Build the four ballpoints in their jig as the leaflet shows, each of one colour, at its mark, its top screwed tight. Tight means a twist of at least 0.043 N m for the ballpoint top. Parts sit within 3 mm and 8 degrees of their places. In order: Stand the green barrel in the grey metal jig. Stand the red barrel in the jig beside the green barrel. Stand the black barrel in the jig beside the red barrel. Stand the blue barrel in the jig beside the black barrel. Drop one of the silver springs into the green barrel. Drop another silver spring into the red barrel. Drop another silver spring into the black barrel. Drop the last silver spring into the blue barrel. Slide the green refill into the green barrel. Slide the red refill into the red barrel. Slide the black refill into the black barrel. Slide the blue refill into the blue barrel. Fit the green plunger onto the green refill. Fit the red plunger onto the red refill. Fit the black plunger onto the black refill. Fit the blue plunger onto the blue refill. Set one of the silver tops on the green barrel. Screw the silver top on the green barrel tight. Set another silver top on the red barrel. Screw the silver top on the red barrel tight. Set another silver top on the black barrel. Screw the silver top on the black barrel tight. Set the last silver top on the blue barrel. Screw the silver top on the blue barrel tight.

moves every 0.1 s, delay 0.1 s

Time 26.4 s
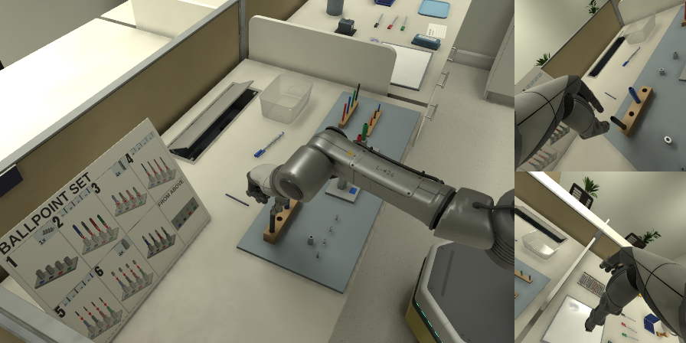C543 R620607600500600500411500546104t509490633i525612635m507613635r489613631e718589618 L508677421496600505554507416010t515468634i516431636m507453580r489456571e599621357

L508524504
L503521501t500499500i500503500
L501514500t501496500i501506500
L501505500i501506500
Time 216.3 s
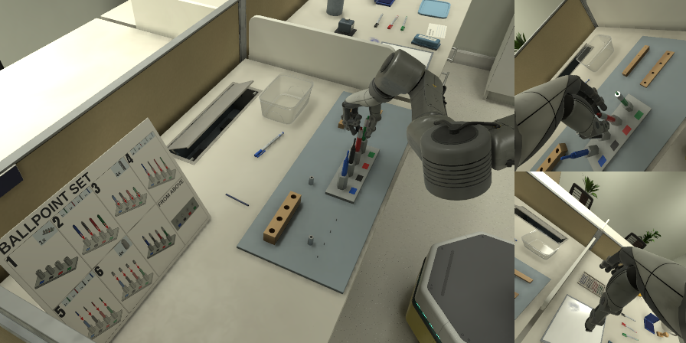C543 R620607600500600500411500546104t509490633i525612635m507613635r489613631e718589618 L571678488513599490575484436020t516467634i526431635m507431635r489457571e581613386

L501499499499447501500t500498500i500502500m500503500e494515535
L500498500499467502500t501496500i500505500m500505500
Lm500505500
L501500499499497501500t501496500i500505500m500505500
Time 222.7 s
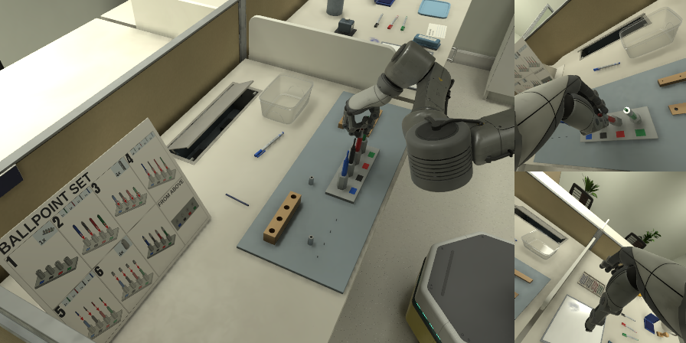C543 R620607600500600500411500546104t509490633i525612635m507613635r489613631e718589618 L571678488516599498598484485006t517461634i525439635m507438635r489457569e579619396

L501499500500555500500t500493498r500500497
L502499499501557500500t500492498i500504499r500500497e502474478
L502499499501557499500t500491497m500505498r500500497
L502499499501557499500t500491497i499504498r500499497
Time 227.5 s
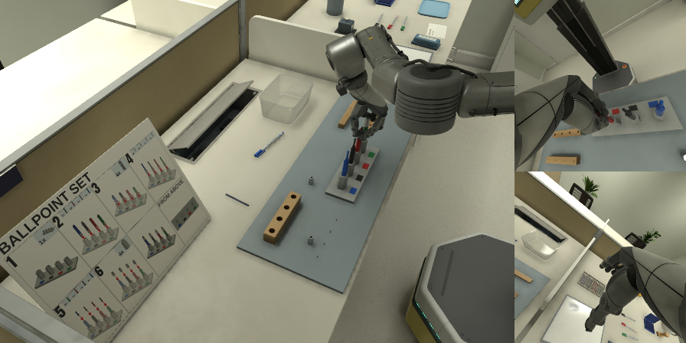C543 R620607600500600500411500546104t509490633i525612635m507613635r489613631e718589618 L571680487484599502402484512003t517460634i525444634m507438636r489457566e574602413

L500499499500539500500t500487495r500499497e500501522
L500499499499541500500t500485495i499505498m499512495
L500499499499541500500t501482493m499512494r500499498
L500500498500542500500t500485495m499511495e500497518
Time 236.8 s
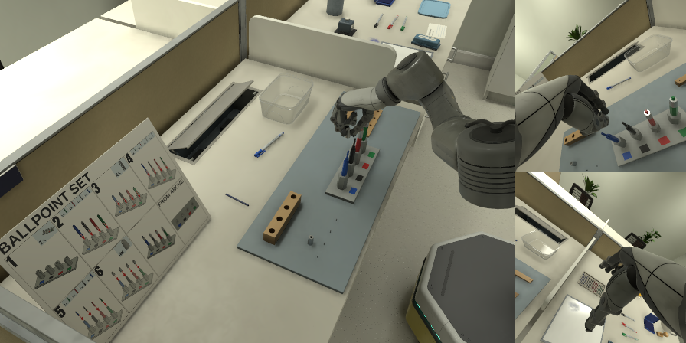C543 R620607600500600500411500546104t509490633i525612635m507613635r489613631e718589618 L560664472495600504594506465003t517460634i526441635m507440635r489453560e586601371

L514508502498479500500t499493498
L507508500498488500500t499493498i499502500
Lt499493498
L502501499499499500500t499493498
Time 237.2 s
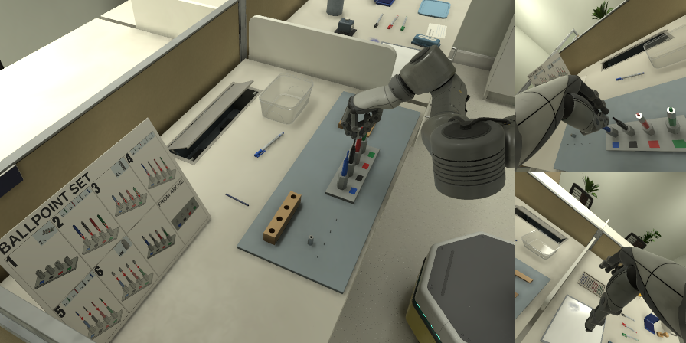C543 R620607600500600500411500546104t509490633i525612635m507613635r489613631e718589618 L564667473495600501599505490003t517460634i526441636m507440635r489453560e582607381

Lt499493498i499503499
Lt499493498
Lt499493498
Lt499493498
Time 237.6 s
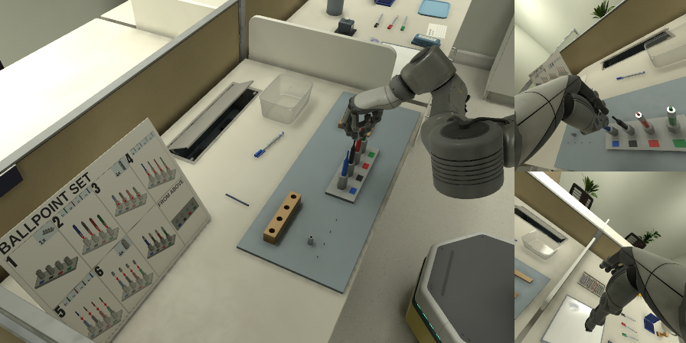C543 R620607600500600500411500546104t509490633i525612635m507613635r489613631e718589618 L565667473495600501599505490003t517460634i526441636m507440635r489453560e582608382

Lt499493498e500503500
Lt498493498e503518499
Lt498493498e508537497
Lt498493498e511546499
Lt498493498e513547502
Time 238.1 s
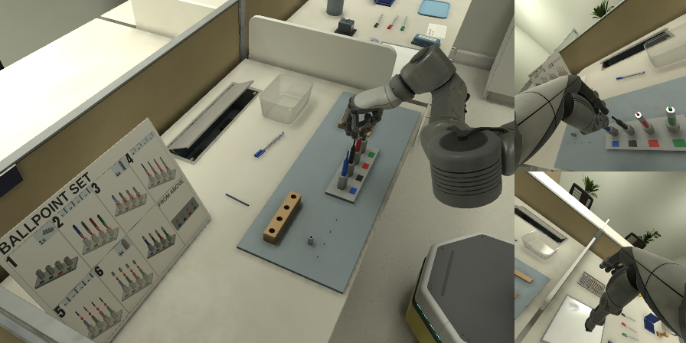C543 R620607600500600500411500546104t509490633i525612635m507613635r489613631e718589618 L565667473495600501599505490003t517460634i526441636m507440635r489453560e583615381

Lt498493498e514548505
Lt498493498e516548508
Lt498493498e516543509
Lt498493498
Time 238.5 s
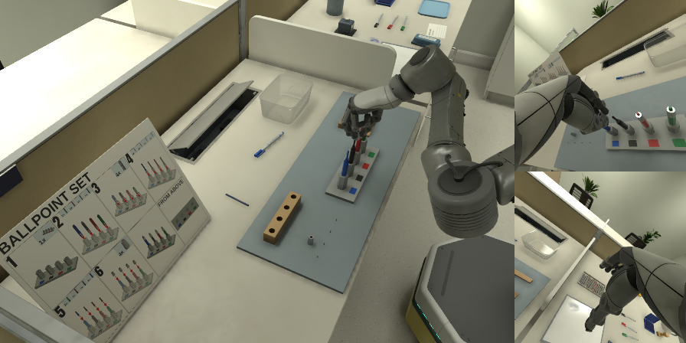C543 R620607600500600500411500546104t509490633i525612635m507613635r489613631e718589618 L565667473495600501599505490003t517460634i526441636m507440635r489453560e589634382

Lt498493498
Lt498493498e500503502
Lt498493498
Lt498493498
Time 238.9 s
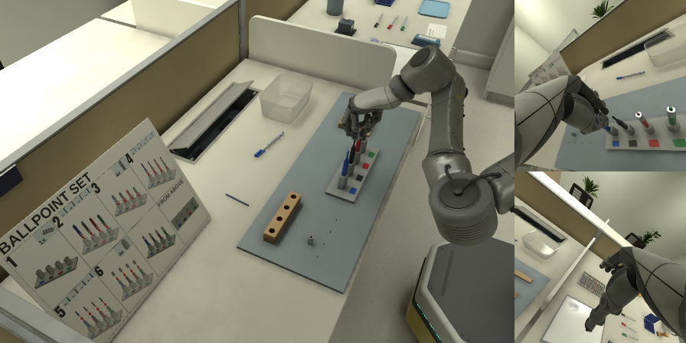C543 R620607600500600500411500546104t509490633i525612635m507613635r489613631e718589618 L565667473495600501599505490003t517460634i526441636m507440635r489453560e592640383

L501500502t498493498
L501503508t498493498
L501507511t498493498
L501510507t498493498
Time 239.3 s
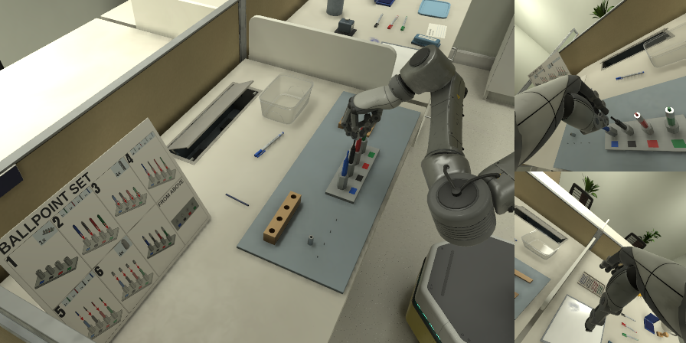C543 R620607600500600500411500546104t509490633i525612635m507613635r489613631e718589618 L565668474495600501599505490003t517460634i526441636m507440635r489453560e591641385

L501513501t498493498
L501513499t498493498
L500512499t498493498
L500510498t498493497
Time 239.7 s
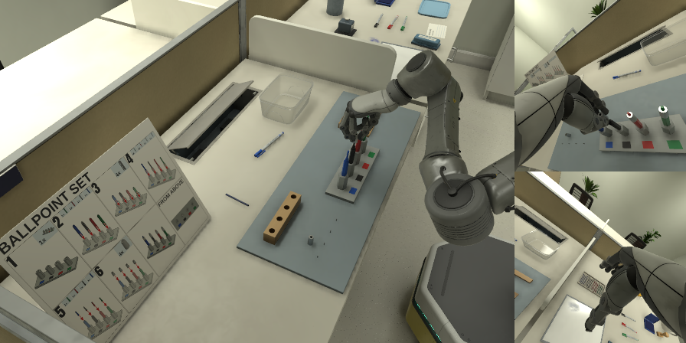C543 R620607600500600500411500546104t509490633i525612635m507613635r489613631e718589618 L565673476495600500599505490003t517460634i526441636m507440635r489453560e593644386

L501508499t498493497
L501506499t497493498
L500504499t497493498
Lt497493498m500505498
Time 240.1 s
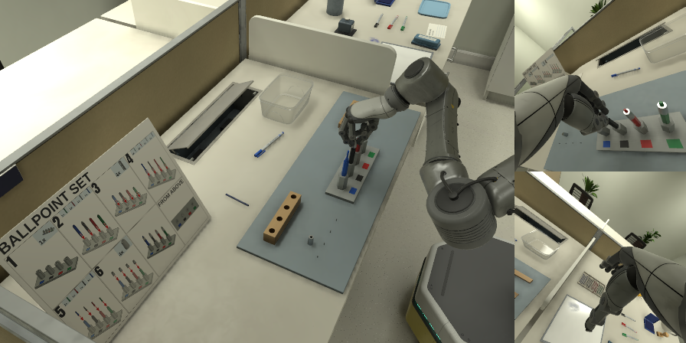C543 R620607600500600500411500546104t509490633i525612635m507613635r489613631e718589618 L565677476495600501599505490003t517460634i526441636m507440635r489453560e594645386

Lt498492498i499503499
Lt497492498
Lt497492498
L501500499500511500500t498491497i500504499m499506498
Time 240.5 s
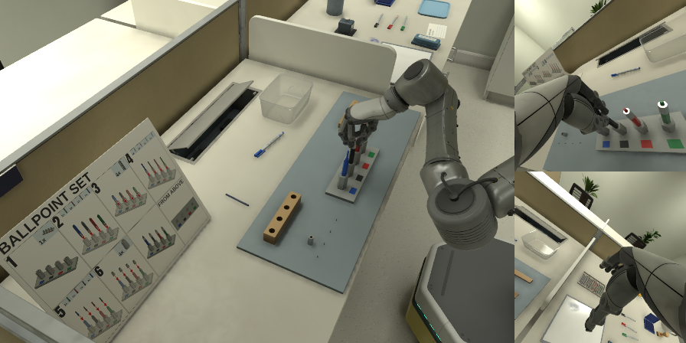C543 R620607600500600500411500546104t509490633i525612635m507613635r489613631e718589618 L565677476495600501599505490003t517460634i526441636m507440635r489453560e594646386

L501500498500534499500t498491497
L501500497500553499500t498491497e503457447
L501500496501562500500t497491497
L500500497501561500500t497491497
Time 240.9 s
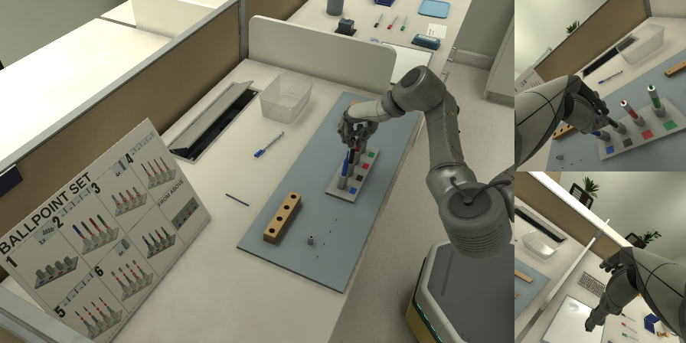C543 R620607600500600500411500546104t509490633i525612635m507613635r489613631e718589618 L565677476496600501587504452002t517460634i526442636m506441635r489453560e594637374

L500500497502556499500t497491497
L499500498502552498500t497492497
L499500498502547498500t497492497e482447511
L498500498501544499500t497492497
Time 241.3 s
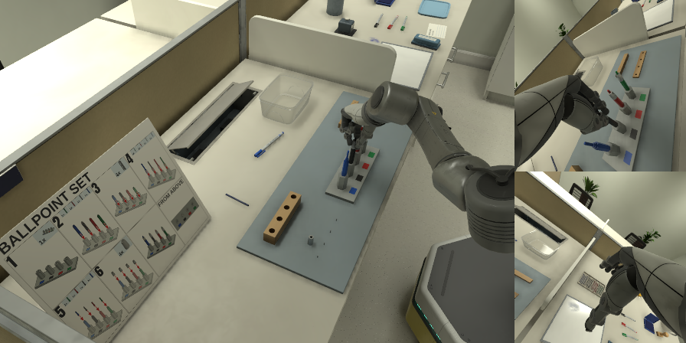C543 R620607600500600500411500546104t509490633i525612635m507613635r489613631e718589618 L565677476498600503534504406002t517459634i527442636m506440635r489453560e592615365

L498500498500543500500t497492497
L500499500498549500500t497492497e480498537
L502499501495556501500t497492497i498504498
L502499502494560502500t497492498
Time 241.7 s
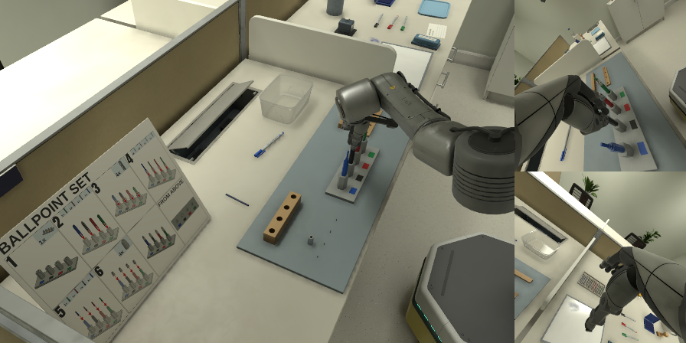C543 R620607600500600500411500546104t509490633i525612635m507613635r489613631e718589618 L564678475500600503463503407002t517459634i527442636m506440635r489453560e585605374

L502499502495560504500t497492497e480507558
L503499501496559506500t497491498
L503499499496559507500t497491497
L503499499497559507500t497491497m501505497e491499543
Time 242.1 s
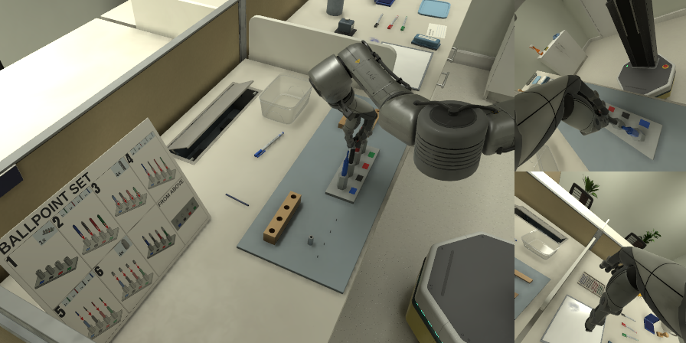C543 R620608600500600500411500546104t509490633i525612635m507613635r489613631e718589618 L564677476494600500406494465003t517460634i526442635m506441635r489453560e578607393

L502499499499560507500t496491497i499503499
L501499499500560506500t496490497
L500499498500559504500t496490497e496490525
L500499498499559502500t496490497e496482522
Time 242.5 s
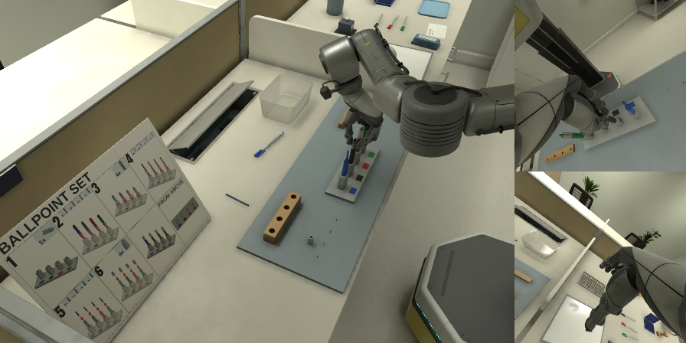C543 R620607600500600500411500546104t509490633i525612635m507613635r489613631e718589618 L564677476487599508412485546004t517461634i526442635m507440635r489453560e575607406

L499499499499555501500t497493498i500502499m500505498e497475518
Re497503500 L500499500499536500500t499498499i500501499m500502499
L500499500499511501500t500501500i500499500m500499500e499491507
L501500499500480501500
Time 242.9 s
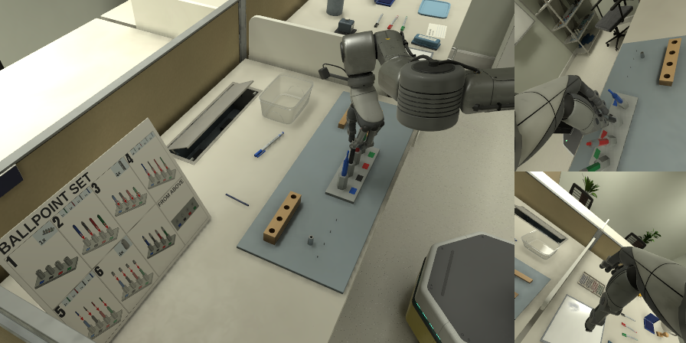C543 R620607600500600500411500546104t509490633i525612635m507613635r489613631e718588618 L564677476495599515464484592005t517461634i526441635m507439635r489453560e574599412

L500498499500455501500i500499500
L502500498500442500500t500501500i500499500m500499500e501505490
L502500499500439499500t500503500i500497500m500497500
L502499500501439499500t499507500i499491500m500493500r500502503e502499480
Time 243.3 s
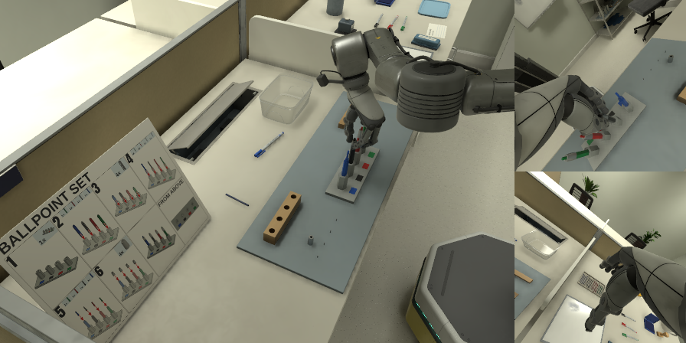C543 R620608600500600500411500546104t509490633i525612635m507613635r489613631e718589618 L564677476487599510425484564008t516463635i526440635m507438635r489453560e574599410

L501499500501439500500t499506500r500503507
L501499499501439500500t500502500r500503507
L501499499501439499500r500501506
L500499499501439500500r500500504e509495464
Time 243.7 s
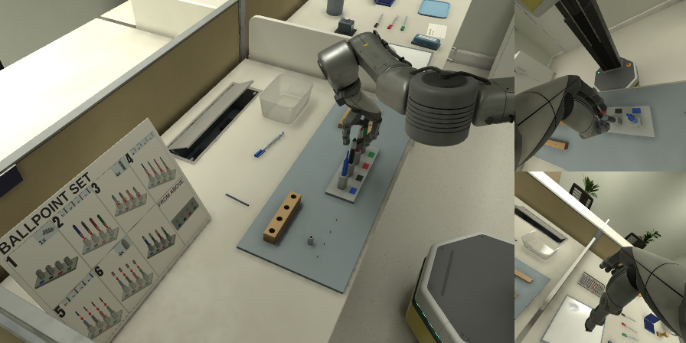C543 R620607600500600500411500546104t509490633i525612635m507613635r489613631e718589618 L564677476483599498402483496021t515469635i525432635m507431635r489456565e576598400

L500499500501440500500r500500503
L500499500502441500500e510489468
L501501499502442500500
L500499500502444501500
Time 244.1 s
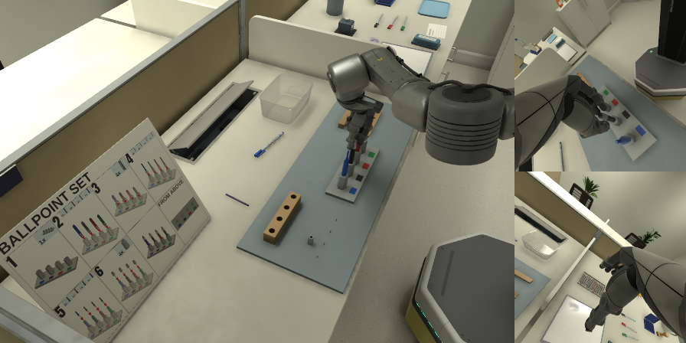C543 R620607600500600500411500546104t509490633i525612635m507613635r489613631e719588618 L564677476490598486438482424021t516468635i525431635m507431635r489456571e579595386

Re497502500 L502499500502446500500e510515476
L502500500502445500500e511537479
L501500499501442501500
L500499499501440501500
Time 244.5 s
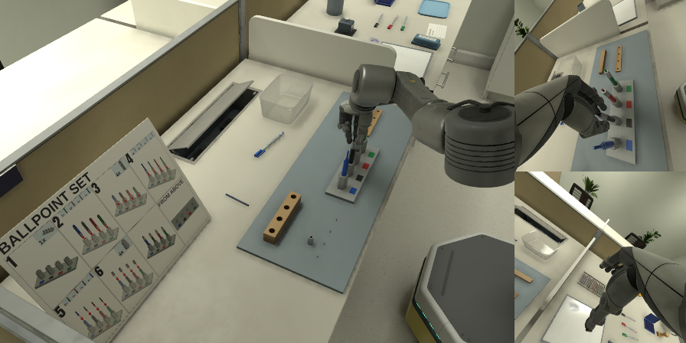C543 R620607600500600500411500546104t509490633i525612635m507613635r489613631e718589618 L565677476504598483520482404021t516468635i525431635m507431635r489456571e584600376

L500499500501440501500
L500499500500439501500
L500500500500439501500t500499500m500501500
L500499499500454502500t501495500i500503500m500504500
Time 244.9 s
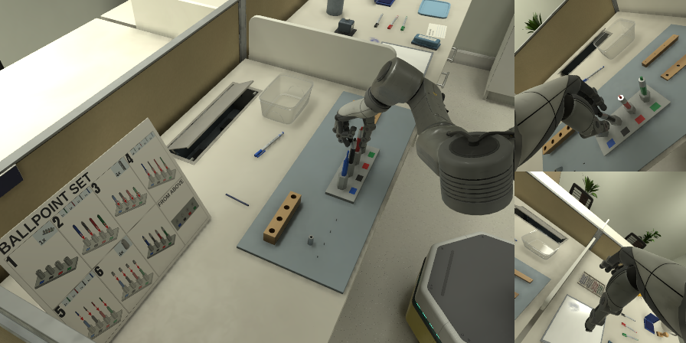C543 R620607600500600500411500546104t509490633i525612635m507613635r489613631e718589618 L565677476515598492585483451021t516468635i525431635m507431635r489456571e584612378

L501499499499477502500t501494500i500504500m500505500
L501499499499493501500t501495500i500505500m500505500
L501500499499498500500t501495500i500505500m500505500
Lt501495500i500505500m500505500
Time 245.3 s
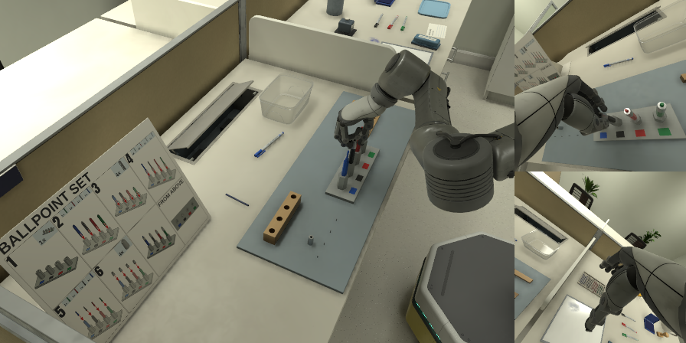C543 R620607600500600500411500546104t509490633i525612635m507613635r489613631e718589618 L565677476516599499598484490011t516462635i525435635m507436636r489456571e583618384

Lt500500499i500505500m500501500
Lt500497499i500501500m500502499
Lt501492498i499502499m500504498r500500499
Lt501489497m500505498r500500497
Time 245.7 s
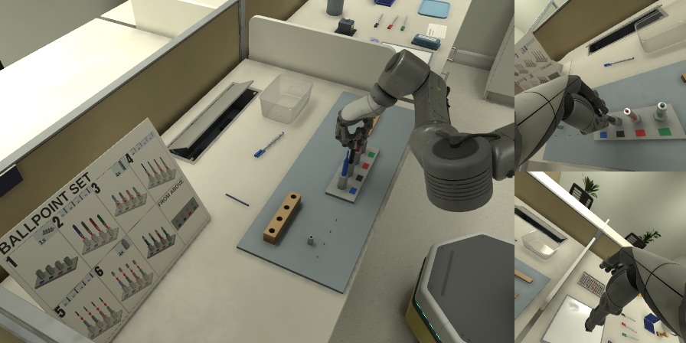C543 R620607600500600500411500546104t509490633i525612635m507613635r489613631e718589618 L565677476516599498598484491007t517462635i526439636m507438636r489456571e583618385

L501499499500515500500t501491497m500504498
L501500500500538500500t501492498i500503499r500500497e504484480
L501500500501554500500t501492498m500505498r500500497
L502499499501559499500t501492497i499505498r500500497
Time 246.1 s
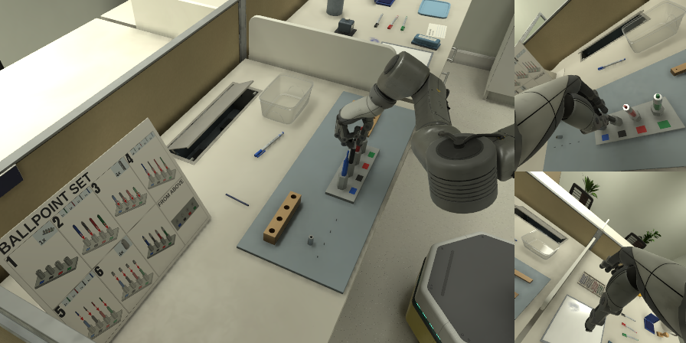C543 R620608600500600500411500546104t509490633i525612635m507613635r489613631e718589618 L565677476516599496596484477005t517459634i525438636m507438636r489456568e583615381

L502500499501561499500t501490497m499506498r500499497
L502500500501561499500t501490497r500499497
L502500500502559499500t501490497r500499497
L502499499502556499500t501490497r500499497
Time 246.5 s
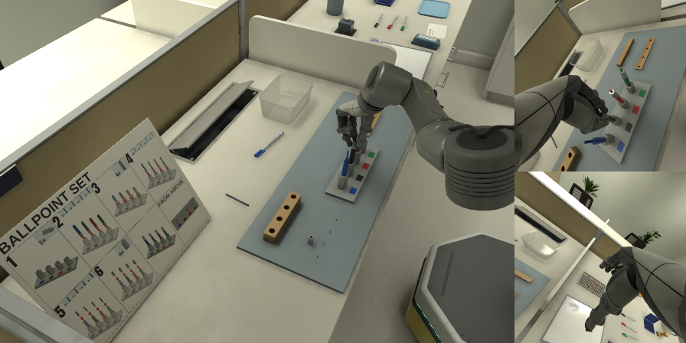C543 R620607600500600500411500546104t509490633i525612635m507613635r489613631e718589618 L565678476506598484538483409005t517459634i525439635m506439636r489455564e584605375

L501499499501556499500t501490497
L501500499500558499500t501490497r500499499
L502499499500560499500t501490497r500499499
L502499499500560498500t500490497e487507538
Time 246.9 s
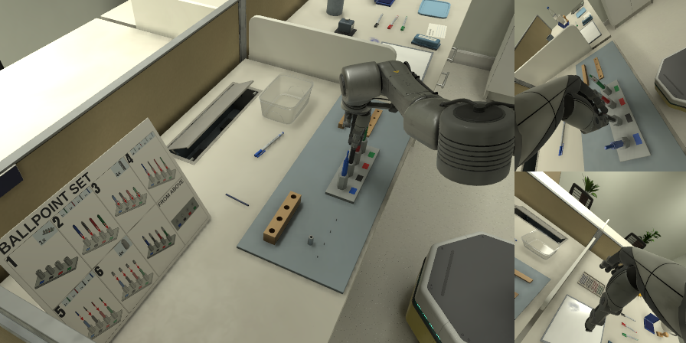C543 R620607600500600500411500546104t509490633i525612635m507613635r489613631e718589618 L564678476493599485460483410004t517459634i525439635m506439636r489454561e581599382

L502500499500561498500t500490497
L502500499499561499500t500491497
L502499499499560500500t500491497e491504541
L501500498499560500500t500490497
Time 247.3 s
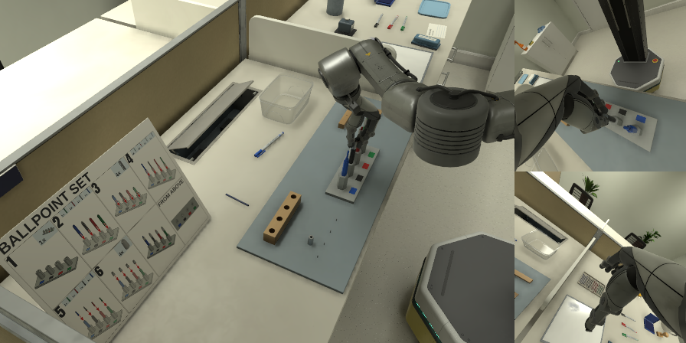C543 R620607600500600500411500546104t509490633i525612635m507613635r489613631e718589618 L564678476485599496406484471004t517459634i525439635m506439636r489454560e577602395

L500499498499561500500t500490497
L500500498498561500500t500490497e496501532
L500500499498561501500t500490497
L500499499499561501500t500491497e498496519
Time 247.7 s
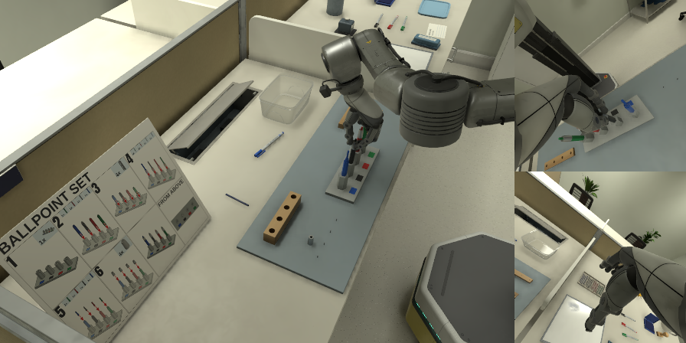C543 R620607600500600500411500546104t509490633i525612635m507613635r489613631e718589618 L564678476487599509416484551004t517459634i525439635m506439636r489454560e575602408

L500499499499550501500t500495498i500502499m500503498e499491512
L500500499499528501500t500499500i500501500m500501500
L501499499499499501500t500501500i500499500m500499500
L502500499500468500500
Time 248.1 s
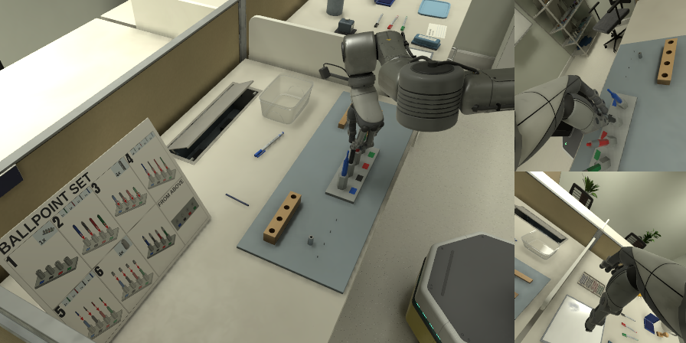C543 R620607600500600500411500546104t509490633i525612635m507613635r489613631e719588618 L564677476494599515466484593005t517459634i526439635m506438636r489454560e574599412

L501500500500448500500t500501500i500498500m500498500e500503496
L501500499500441500500
L501499499500440500500t499504500i500495500m500495500
L501498499501439500500t499507499i500493500m500494499r500502505e503500475
